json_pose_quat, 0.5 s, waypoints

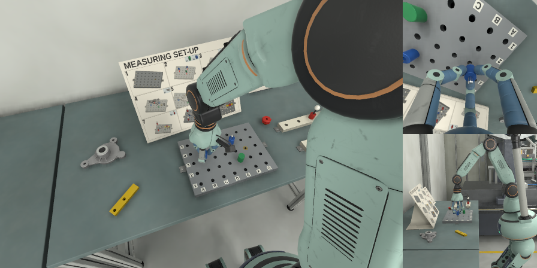R 378 69 69, 1 0 -100, -1 100 0, 17, tips 0 -15 146, 14 9 146, -14 9 146. Base. Head -18 52. Camera 45 187 624, 59 -19 -79, -31 -95 0
{"arm": {"position": [0.378, 0.069, 0.069], "rotation": [0.003, -0.007, 1.000, 0.000], "gripper": 0.017, "thumb": [0.000, -0.015, 0.146], "index": [0.014, 0.009, 0.146], "middle": [-0.014, 0.009, 0.146]}, "base": [0.000, 0.000, 0.000], "head": [-0.311, 0.907]}

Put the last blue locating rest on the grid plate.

{"arm": {"position": [0.378, 0.068, 0.064], "rotation": [0.002, -0.010, 1.000, 0.004], "gripper": 0.002, "thumb": [0.000, -0.007, 0.143], "index": [0.003, 0.004, 0.141], "middle": [-0.002, 0.003, 0.140]}, "head": [-0.308, 0.907]}
